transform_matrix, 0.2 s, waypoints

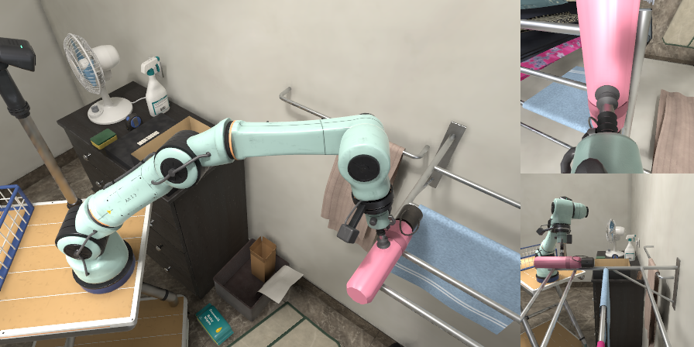R 938 -318 481, 28 -28 -92, -79 46 -39, 0. Camera 673 -676 1068, 7 69 -72, 99 -10 -1
matrix: -0.537 -0.794 0.285 0.938 -0.839 0.465 -0.284 -0.318 0.093 -0.391 -0.916 0.481; gripper: 0.000

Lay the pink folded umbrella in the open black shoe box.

matrix: -0.537 -0.793 0.287 0.932 -0.838 0.465 -0.284 -0.314 0.092 -0.393 -0.915 0.500
